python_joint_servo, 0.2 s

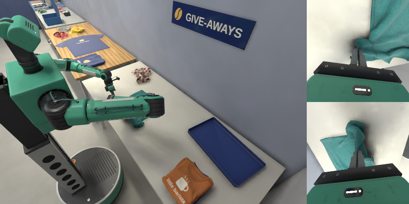R joints 86 29 -124 131 -143 79 26, 434 -113 86, 45 -4 -89, -89 -3 -45, 2. L joints 40 52 -66 115 66 -72 49, 463 189 39, 1 -29 -96, -12 -95 29, 4. Torso joints 705. Base. Camera 112 -840 950, 44 58 -69, 79 -61 0
right.servo_j([1.508, 0.502, -2.163, 2.281, -2.488, 1.376, 0.447])
right.gripper.move(0.002)
left.servo_j([0.705, 0.900, -1.148, 2.004, 1.149, -1.263, 0.853])
left.gripper.move(0.004)
torso.move(0.705)
base.move(0.000, 0.000, 0.000)

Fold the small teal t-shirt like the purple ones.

right.servo_j([1.449, 0.417, -2.180, 2.249, -2.534, 1.426, 0.516])
right.gripper.move(0.005)
left.servo_j([0.686, 0.956, -1.130, 1.991, 1.193, -1.221, 0.785])
left.gripper.move(0.002)
torso.move(0.707)
